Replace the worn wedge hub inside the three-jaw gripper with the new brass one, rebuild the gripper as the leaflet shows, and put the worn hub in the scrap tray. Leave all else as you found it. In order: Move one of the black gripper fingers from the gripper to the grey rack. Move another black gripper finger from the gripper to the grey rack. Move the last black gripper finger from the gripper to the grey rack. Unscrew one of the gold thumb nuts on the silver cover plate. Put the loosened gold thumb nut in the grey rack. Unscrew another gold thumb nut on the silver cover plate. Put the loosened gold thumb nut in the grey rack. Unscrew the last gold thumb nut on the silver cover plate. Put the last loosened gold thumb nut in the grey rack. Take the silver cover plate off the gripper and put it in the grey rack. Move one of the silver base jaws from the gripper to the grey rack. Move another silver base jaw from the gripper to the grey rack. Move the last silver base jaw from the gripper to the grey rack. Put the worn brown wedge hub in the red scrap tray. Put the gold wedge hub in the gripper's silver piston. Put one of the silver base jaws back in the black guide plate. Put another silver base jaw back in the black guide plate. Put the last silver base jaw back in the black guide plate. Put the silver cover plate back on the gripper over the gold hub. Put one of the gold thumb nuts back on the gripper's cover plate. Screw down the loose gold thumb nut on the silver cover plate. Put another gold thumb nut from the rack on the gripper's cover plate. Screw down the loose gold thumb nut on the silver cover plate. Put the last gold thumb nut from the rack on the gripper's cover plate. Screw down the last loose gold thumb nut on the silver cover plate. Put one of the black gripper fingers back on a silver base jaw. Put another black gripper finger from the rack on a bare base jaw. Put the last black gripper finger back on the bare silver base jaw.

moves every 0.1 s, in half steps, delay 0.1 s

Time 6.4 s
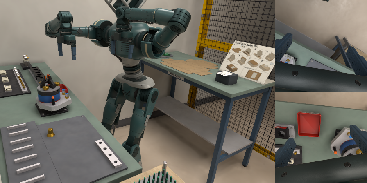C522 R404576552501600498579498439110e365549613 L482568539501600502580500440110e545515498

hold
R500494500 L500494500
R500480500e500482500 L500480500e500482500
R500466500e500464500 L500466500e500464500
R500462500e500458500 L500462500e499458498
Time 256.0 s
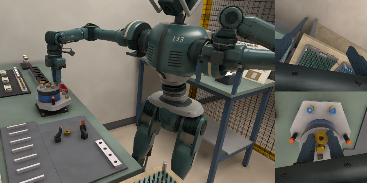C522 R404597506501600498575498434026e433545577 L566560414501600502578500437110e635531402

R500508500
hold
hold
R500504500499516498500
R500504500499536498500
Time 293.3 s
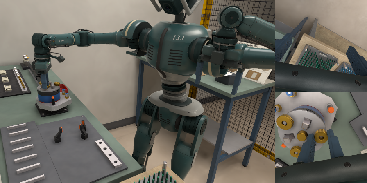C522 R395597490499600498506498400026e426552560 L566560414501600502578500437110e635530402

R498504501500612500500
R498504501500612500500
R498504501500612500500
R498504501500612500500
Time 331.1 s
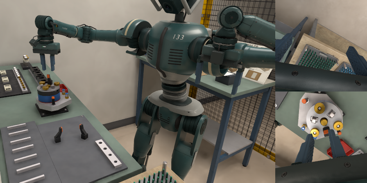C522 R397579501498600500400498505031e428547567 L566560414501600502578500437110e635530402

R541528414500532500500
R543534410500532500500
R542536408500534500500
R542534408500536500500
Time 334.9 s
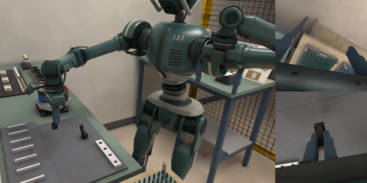C522 R425610442499600501444498583012e428567513 L566560414501600502578500437110e635530402

R453456583
R451460583
R451460583
R451456583
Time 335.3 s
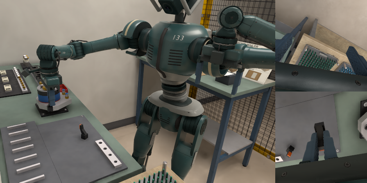C522 R415601460499600501444498583012e423562530 L566560414501600502578500437110e635530402

R454454584
R454456584
R452460585
R450460586
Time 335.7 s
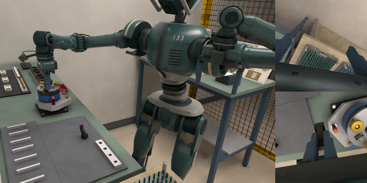C522 R404591479499600501444498583012e423556546 L566560414501600502578501437110e635530402

R450464586
R452472581
R463494562
R476514543
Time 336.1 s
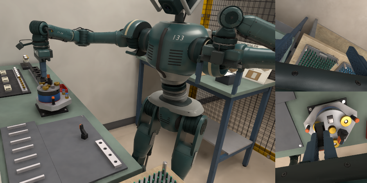C522 R394584497500600501444499583012e425550559 L566560414501600502578500437110e635530402

R486524522
R495522507
hold
hold
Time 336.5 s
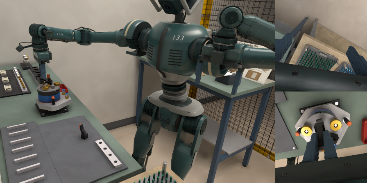C522 R391589501500600502444498583012e427550563 L566560414501600502578500437110e635530402

R500500500
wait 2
R501502497
R501506497
R499510498
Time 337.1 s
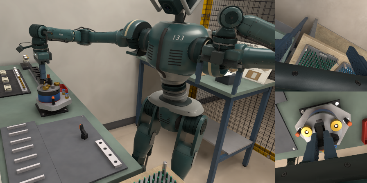C522 R391589501499600502444498583012e427550564 L566560414501600502578500437110e635530402

R500510500
R500510500
R500510500
R501510497
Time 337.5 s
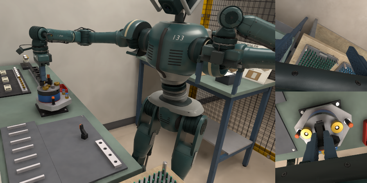C522 R391591501499600502444498583012e427550564 L566560414501600502578500437110e635530402

R502510499
R500508500
R501508502
R500508500
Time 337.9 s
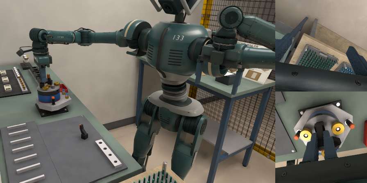C522 R391593500499600502444498583012e427550564 L566560414501600502578500437110e635530402

R500508500
R500504500
R500500500
hold
hold
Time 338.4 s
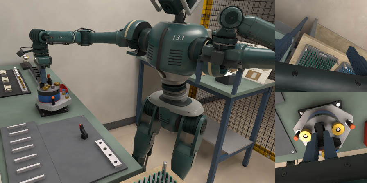C522 R391594500499600502444498583012e427551564 L566560414501600502578500437110e635530402

R500500500500502500519
hold
hold
hold
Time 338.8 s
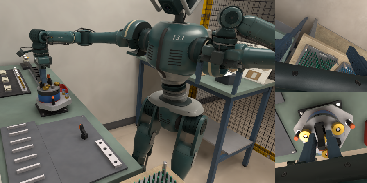C522 R391594500499600502445498583026e427551564 L566560414501600502578500437110e635530402

R500496500
R501478497
R501460497500498500500
R503444496500496500500
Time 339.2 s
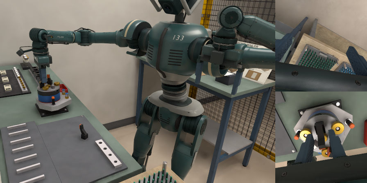C522 R391592500499600502445498583031e427550564 L566560414501600502578500437110e635530402

R508440494500490500500
R523458478500474500500
R539480461500458500500
R554502445500448500500
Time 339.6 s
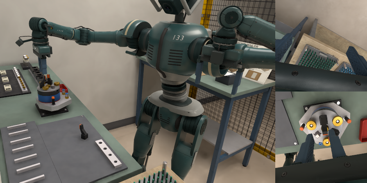C522 R394581498499600501437498577031e426549561 L566560414501600502578500437110e635530402

R564516436500442500500
R570526433500438500500
R572532432500432500500
R570534433499430498500
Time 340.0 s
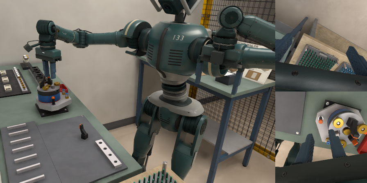C522 R406583485498600501410498543031e424552553 L566560414501600502578500437110e635530402

R570534433499428498500
R572534432500428500500
R571530430500428500500e497508435
R569530431500428500500e499498434
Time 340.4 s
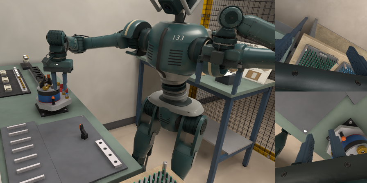C522 R421591469498600500401498489031e423557541 L566560414501600502578500437110e635530402

R567532432500430500500
R567536432499434498500
R566538435499436498500
R565542437500440500500
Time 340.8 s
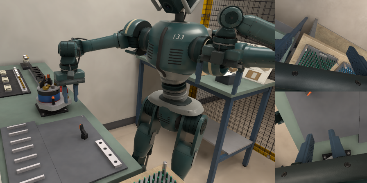C522 R436598453498600500420499440031e423559525 L566560414501600502578500437110e636529402

R562548444500448500500
R544548459500458500500
R524544475497470499500
R509526491497486499500
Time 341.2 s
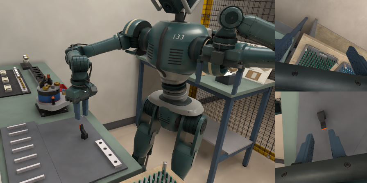C522 R449608440499600500450499413031e428564512 L566560414501600502578500437110e636529402

hold
R500500500500500500500
hold
R499504498
R496526497500502500500
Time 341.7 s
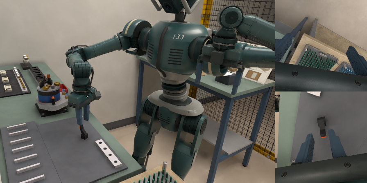C522 R450611439499600499456499410031e429565511 L566560414501600502578500437110e636529402

R494552496
R494554496
R498542496
R501522497
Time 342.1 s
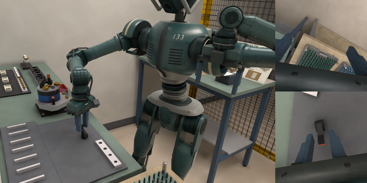C522 R449620438499600499455499411031e430568511 L566560414501600502578500437110e636529402

hold
R500500500
hold
R501500502500500500470
hold
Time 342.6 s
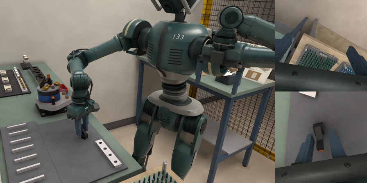C522 R449623438499600499455499411031e430570511 L566560414501600502578500437110e636529402

R500500500
hold
hold
hold
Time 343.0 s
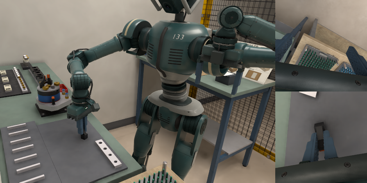C522 R449623438499600499455499411012e430570511 L566560414501600502578500437110e636529402

R500498500
R496482502
R493462508
R475446527
R456440548
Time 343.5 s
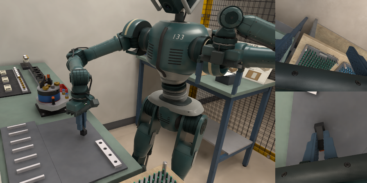C522 R448617440499600499456498410012e429568512 L566560414501600502578500437110e636529402

R445442565
R438446574
R437452577
R436456575
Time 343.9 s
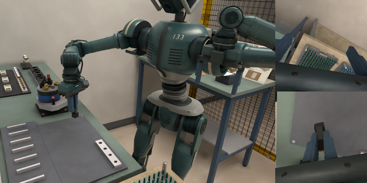C522 R435605454499600498455498411012e424561526 L566560414501600502578500437110e636529402

R436458575
R438460574
R438458574
R436456575
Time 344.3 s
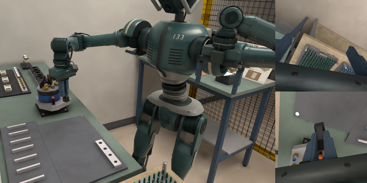C522 R421596471499600499456498410012e422554544 L566560414501600502578501437110e636529402

R435456576
R435460576
R436466575
R443476570
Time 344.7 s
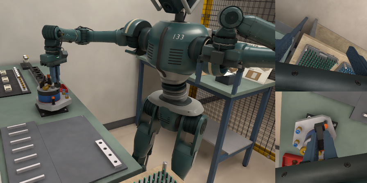C522 R407586487499600499455498410012e425548559 L566560414501600502578500437110e636529402

R454496556
R465516537
R482524518
R495522504
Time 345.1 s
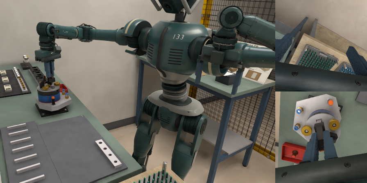C522 R397587498499600499455499411012e428545567 L566560414501600502578500437110e636529402

R500514500
hold
R500500500
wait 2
R501502502
R502504504
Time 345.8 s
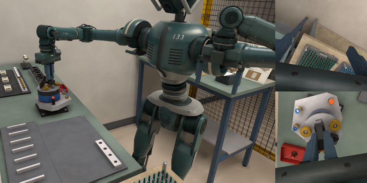C522 R397589498499600499455499410012e428546567 L566560414501600502578500437110e636529402

R502508504
R501508502
R500508500
R500510500
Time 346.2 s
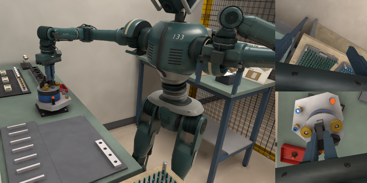C522 R398590499499600499455499411012e429546568 L566560414501600502578500437110e636529402

R500510500
R500510500
R502508499
R502508499
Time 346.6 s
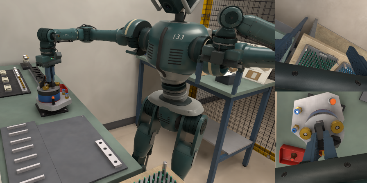C522 R398593499499600499455499411012e429546568 L566560414501600502578500437110e636529402

R502510499
R503508501
R501502502
R501498502
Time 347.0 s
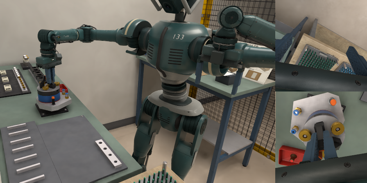C522 R398594499498600499455498411012e429546569 L566560414501600502578500437110e636529402

hold
hold
R503498501500500500520
hold
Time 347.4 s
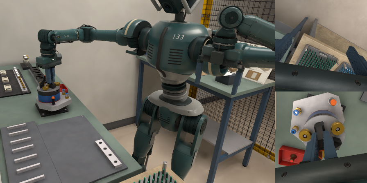C522 R398594499499600499455498411012e429546569 L566560414501600502578500437110e636529402

R500498500
hold
hold
hold
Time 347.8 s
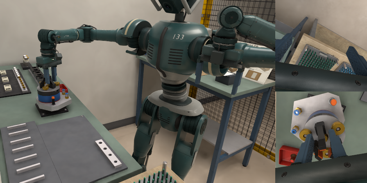C522 R398594499499600499455498411032e429546569 L566560414501600502578500437110e636529402

R500492500
R502480499
R502466499
R501456502
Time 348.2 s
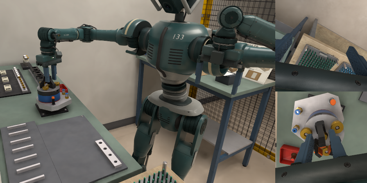C522 R398591499499600499455498411032e429546569 L566560414501600502578500437110e636529402

R499464503
R501482502
hold
R500500500
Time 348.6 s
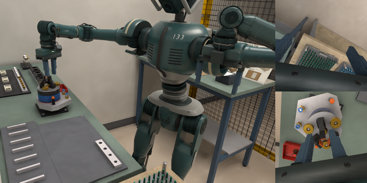C522 R398585499499600499455498411032e428545568 L566560414501600502578500437110e636529402

hold
R499490503500500500540
R502474508500500500540
R509456524500500500540
R518446547500500500540
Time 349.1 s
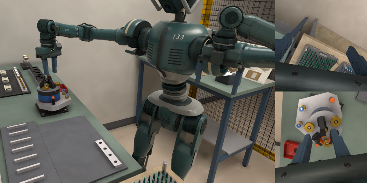C522 R398582500499600499455498411044e429544568 L566560414501600502578500437110e636529402

R521444567500500500537
R525448579
R528458582
R527470578
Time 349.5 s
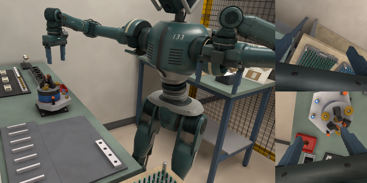C522 R403570513498600498455498411080e435539579 L566560414501600502578500437110e636529402

R520488564e543488548
R512510543
R507518523
R503510510
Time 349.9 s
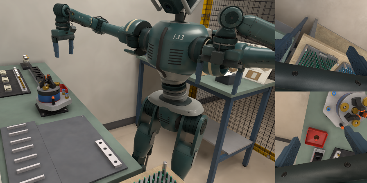C522 R407567527498600498455498410090e445536591 L566560414501600502578500437110e635530402

R501502502
hold
hold
hold
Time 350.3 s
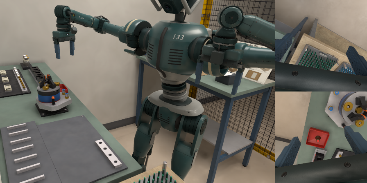C522 R408568528499600498455498410090e446535592 L566560414501600502578500437110e635530402

hold
hold
hold
hold
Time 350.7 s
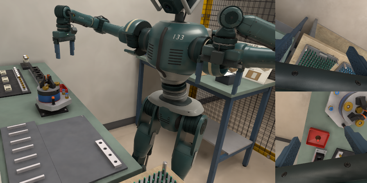C522 R408568529499600499455498411090e446535592 L566560414501600502578500437110e635530402

hold
hold
hold
hold
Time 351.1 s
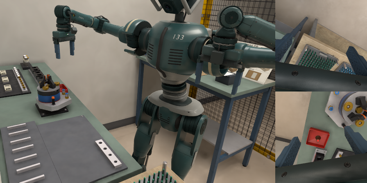C522 R408568529499600499455498411090e446535592 L566560414501600502578500437110e635530402

done
